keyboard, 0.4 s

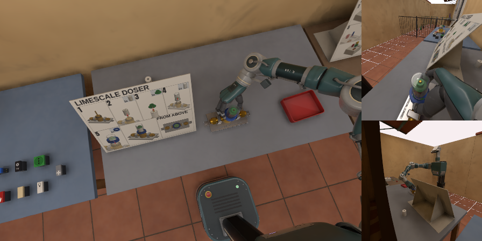R 205 755 244, 15 84 -52, -96 -1 -28, 50, tips 15 14 124, 24 78 125, 5 79 125, -10 43 56, -22 42 51. Base. Camera 832, -1 96 27, 100 1 0

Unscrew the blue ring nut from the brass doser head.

> a1 r1 q16 x15
